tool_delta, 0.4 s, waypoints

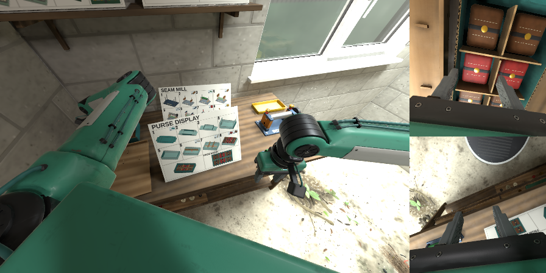R 200 422 190, 0 100 0, -100 0 -2, 52. L -542 599 539, 0 100 0, -28 0 96, 68. Base. Head 17 49. Camera 1525, 0 75 66, 100 0 0

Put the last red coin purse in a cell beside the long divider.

R500500500500500500500 L551531499 B500500500 E501500
